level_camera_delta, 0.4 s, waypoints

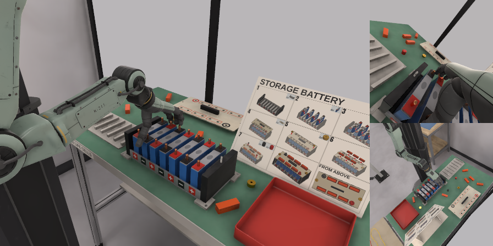R -87 463 736, 1 100 -2, 56 1 83, 115, tips 20 -34 136, 27 146 135, 5 149 134, -16 147 131. Base. Camera 1414, 1 49 87, 100 -2 0

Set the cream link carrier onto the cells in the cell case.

R500490500t500500500i500500500m500498502r500500500 B500500500
